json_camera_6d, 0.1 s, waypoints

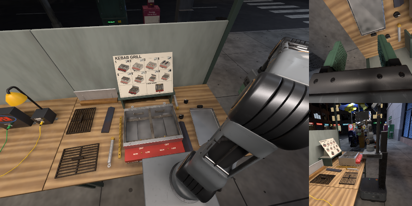R 425 -42 507, 0 65 76, -99 -11 9, 62. Base. Head -8 50. Camera 802, 0 -64 -77
{"arm": {"position": [0.425, -0.042, 0.507], "rotation": [-0.140, 0.755, -0.640, -0.990, -0.107, 0.091], "gripper": 0.062}, "base": [0.000, 0.000, 0.000], "head": [-0.144, 0.874]}

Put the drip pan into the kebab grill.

{"arm": {"position": [0.422, -0.042, 0.529], "rotation": [-0.220, 0.750, -0.623, -0.976, -0.169, 0.141], "gripper": 0.062}, "base": [0.000, 0.000, 0.000], "head": [-0.144, 0.874]}
